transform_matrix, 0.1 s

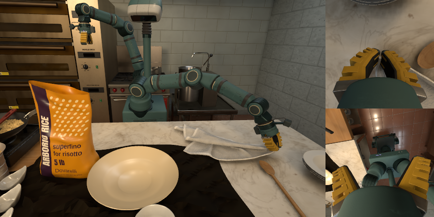R 390 48 448, 0 0 -100, 0 -100 0, 87. L -557 659 50, -41 32 -85, 83 53 -20, 3. Camera 5 1302 490, -8 -93 -36, -100 8 2
right matrix: 1.000 0.000 -0.001 0.390 0.000 -1.000 0.000 0.048 -0.001 0.000 -1.000 0.448; gripper: 0.087
left matrix: -0.386 0.826 -0.410 -0.557 0.788 0.527 0.319 0.659 0.480 -0.200 -0.854 0.050; gripper: 0.003

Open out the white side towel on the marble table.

right matrix: 1.000 0.000 0.000 0.390 0.000 -1.000 0.000 0.048 0.000 0.000 -1.000 0.448
left matrix: -0.376 0.814 -0.443 -0.567 0.771 0.540 0.337 0.658 0.513 -0.215 -0.831 0.032; gripper: 0.005
